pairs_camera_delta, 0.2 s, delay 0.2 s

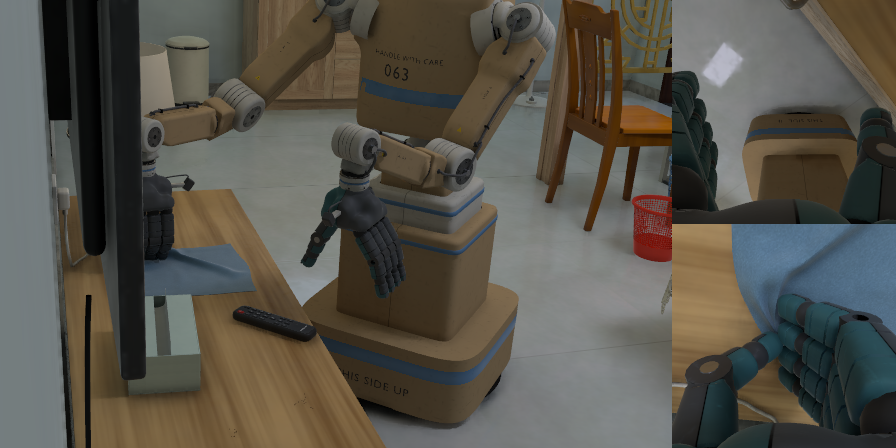R -425 58 1949, -7 93 36, 43 35 -83, 0, tips 0 -15 180, 43 4 184, 14 4 184, -14 5 184, -43 4 184. L 29 89 1814, -4 91 40, -89 -22 41, 156, tips 0 97 180, 43 -93 183, 14 -93 183, -14 -93 183, -43 -93 183. Camera 1268, 6 -93 -36

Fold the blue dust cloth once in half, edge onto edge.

R: position x=+1 y=-8 z=-4 rotation rx=-0.1 ry=+0.0 rz=-0.1 thumb thumb_x=+0 thumb_y=+19 thumb_z=-9 index index_x=+0 index_y=-9 index_z=-4 middle middle_x=+0 middle_y=-9 middle_z=-4 ring ring_x=+0 ring_y=-9 ring_z=-4 little little_x=+0 little_y=-9 little_z=-4 | L: position x=+0 y=+0 z=+0
